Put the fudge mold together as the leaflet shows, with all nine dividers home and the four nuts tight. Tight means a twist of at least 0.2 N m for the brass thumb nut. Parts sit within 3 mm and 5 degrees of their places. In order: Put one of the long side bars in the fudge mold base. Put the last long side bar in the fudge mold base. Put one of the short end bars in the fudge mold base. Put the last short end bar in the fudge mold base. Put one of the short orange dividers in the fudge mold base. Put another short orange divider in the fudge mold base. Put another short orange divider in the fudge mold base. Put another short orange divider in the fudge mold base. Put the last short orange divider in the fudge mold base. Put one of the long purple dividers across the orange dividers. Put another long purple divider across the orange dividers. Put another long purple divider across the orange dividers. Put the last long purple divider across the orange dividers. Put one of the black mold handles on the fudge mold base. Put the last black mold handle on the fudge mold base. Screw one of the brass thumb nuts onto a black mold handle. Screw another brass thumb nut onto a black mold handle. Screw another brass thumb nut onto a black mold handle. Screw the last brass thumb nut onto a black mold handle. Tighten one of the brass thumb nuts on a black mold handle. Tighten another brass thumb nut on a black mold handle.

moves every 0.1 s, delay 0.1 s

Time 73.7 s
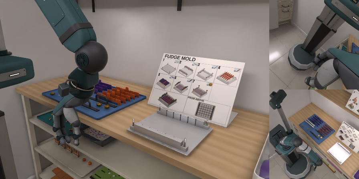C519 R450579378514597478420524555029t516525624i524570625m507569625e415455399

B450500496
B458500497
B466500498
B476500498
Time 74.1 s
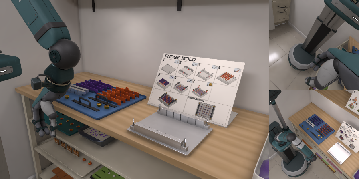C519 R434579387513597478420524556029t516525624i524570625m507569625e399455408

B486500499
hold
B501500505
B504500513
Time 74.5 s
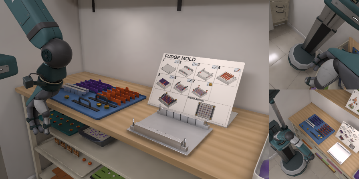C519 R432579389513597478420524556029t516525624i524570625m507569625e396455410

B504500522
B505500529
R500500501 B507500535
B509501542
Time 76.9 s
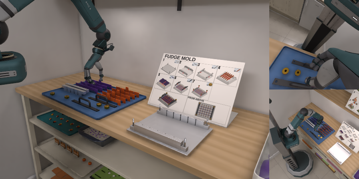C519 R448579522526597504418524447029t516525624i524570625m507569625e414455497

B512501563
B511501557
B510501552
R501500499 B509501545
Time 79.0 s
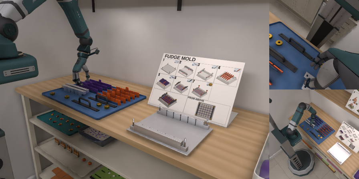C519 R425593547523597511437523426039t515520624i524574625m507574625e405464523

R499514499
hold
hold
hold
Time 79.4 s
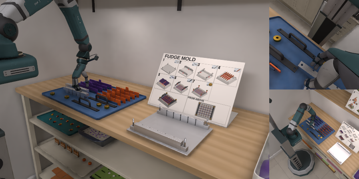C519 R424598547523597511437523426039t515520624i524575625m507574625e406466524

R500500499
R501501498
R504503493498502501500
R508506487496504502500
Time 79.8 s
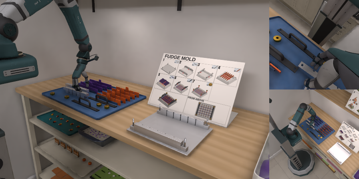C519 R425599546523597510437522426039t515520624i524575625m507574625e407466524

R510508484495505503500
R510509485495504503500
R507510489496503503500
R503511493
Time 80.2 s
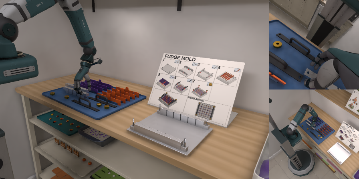C519 R429603539519598502432515429039t515520624i524575625m507574625e412471524

R500511495499501500500
R498509496
R495506494
R493502492
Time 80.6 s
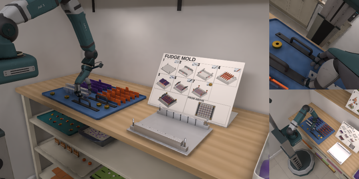C519 R428607537519598501431514429040t515520624i524575625m507574625e413473525

R492500491
R492500490
R492500490
R493500491500499501500
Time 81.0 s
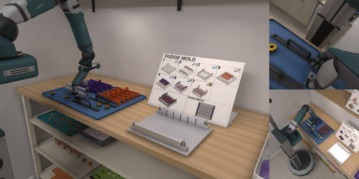C519 R425607533519598501431514429040t515519624i524575625m507574625e412471524

R492500491t499500500
R491500490500499500500
R491500491t499501500
R492499492500499500500
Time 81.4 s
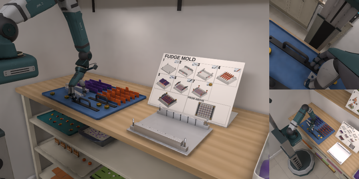C519 R421607529519598501432514428041t515518624i524575625m507574625e411470524

R495497494
R497494497
R499484500t500501500
R499477501
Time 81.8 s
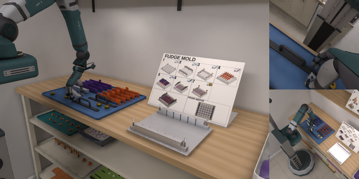C519 R420605528519598502433514428040t515519624i524575625m507574625e410468523

R499482501
hold
hold
hold
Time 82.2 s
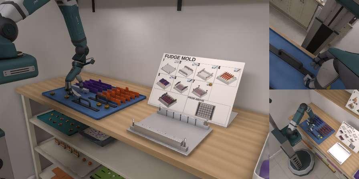C519 R419599528519598501433514427039t515520624i524575625m507574625e408463521

hold
hold
hold
hold
R495494508497502498500i500499500m500499500
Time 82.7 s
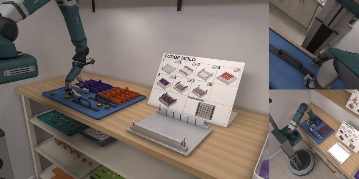C519 R419599528519598501433514427039t515520624i524575625m507574625e408463521

R490489518493505496500t500503500i500496500m500496500
R482491533487510492500t501507499m500496499
R477496543483513488500t500505500i500496500m500495500
R475500547482515485500t500505499m500497499
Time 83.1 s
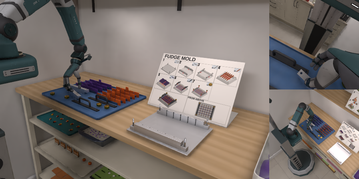C519 R413595540529594482425511434031t515525624i524571625m507570625e400468528

R477502543484514484500t501511498i499494499m500494499
R484506529489510488500t500503500i500497500m500498500
R493509516494506493500t501511498i499493499m499495499
R499507506t499495501i500501500m500502501
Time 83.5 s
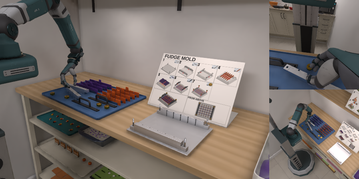C519 R406597552540583461418513444020t516531623i524566625m506566625e393482538

hold
hold
hold
hold
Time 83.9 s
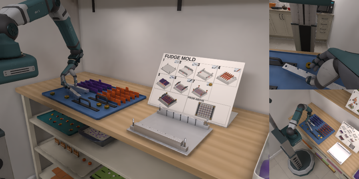C519 R406598553540583461418514444026t515527624i523568625m507568625e393483538

hold
hold
R501500500
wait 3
R500506499
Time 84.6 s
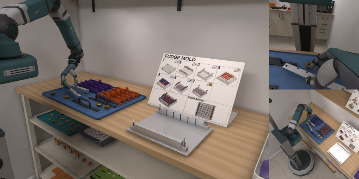C519 R406598553540583461418514445026t515527624i523568625m507568625e393483538

R500513499
R500515499
R500513500
R500512500
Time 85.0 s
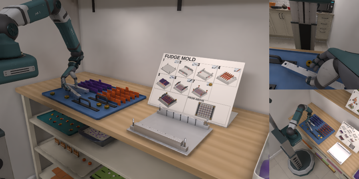C519 R406603552540583461418514445026t515527624i523568625m507568625e393487539

R500512500t500504500i500497500m500495500
R500508500
R500503501i500496501m500495500
Rt500503501i500496501m500499500
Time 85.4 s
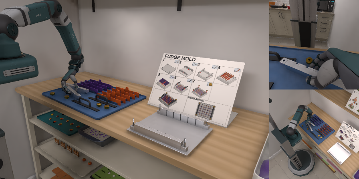C519 R406606552540583461418514445020t515530624i523565625m507565626e394490540

R500499501t500503500i500496500
Rt500498500i500493499
Rt501505499i500496499m500496499
Rt502515495i499492497m499491496
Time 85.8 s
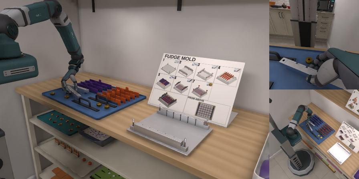C519 R406606553540583461418514444019t515529625i524562626m507564626e393490540

Rt503527491i498489496m499488495
Rt503528489i498488495m499488494
Ri498487496m499488495
hold
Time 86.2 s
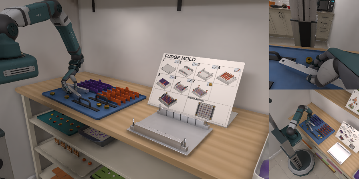C519 R406606553540583461418514444015t515532624i524561625m506562625e393490540

R500499499
Ri497486495
hold
hold
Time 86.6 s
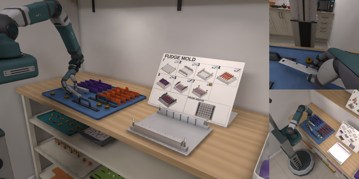C519 R406606552540583461418514444014t515533624i524561626m506563625e394490540

R500493500
R500485500
R500476500
R500472499
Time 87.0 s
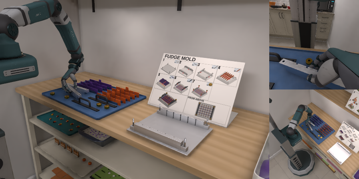C519 R406602553540583461418514444014t514533624i523561626m506563625e393485539

R500476500
R501484500
R505485499500504498500
R510483497502509495500
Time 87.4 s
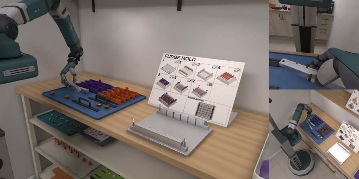C519 R406594552540583461418514445014t514533624i523561626m506563625e393479536

R517484495503514491500
R522487494504518489500
R526490494504522487500
R528491493504524486500
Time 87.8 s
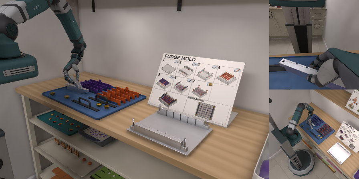C519 R414588550542579456411528465014t514533624i523561626m506563625e399472531

R530493492504525487500
R530494493504525487500
R529495493504526487500
R528495493504526487500
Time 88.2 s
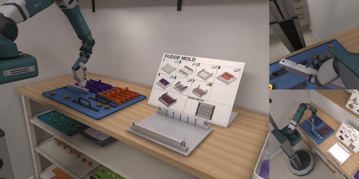C519 R427585547539574445411546500014t514533624i523561626m506563625e407468525

R528495492504526488500
R529495492504526488500
R529495493504526489500
R529495492504526489500
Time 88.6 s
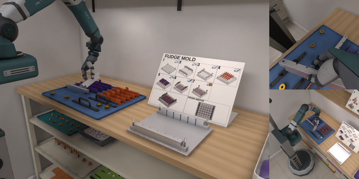C519 R439583543528571436428560535014t514533624i523562626m506563625e414465518

R529495492504526489500
R529495491504527490500
R528495489504527490500
R527495488504527491500
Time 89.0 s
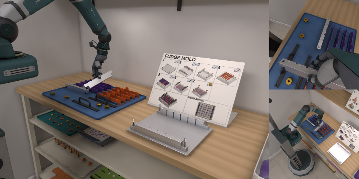C519 R451582539513572432457566561014t514533624i523562626m506563625e419462511

R526495487504526491500
R527495487504526491500t503524490m500486494
R527495485505527491500
R526496483505527491500
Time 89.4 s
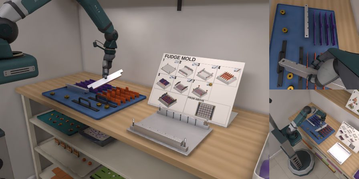C519 R462580533496575434492565575014t514533624i523562626m506563625e424459504

R524497481505527492500
R524498481505527492500
R524498480505527493500
R524498478506527493500
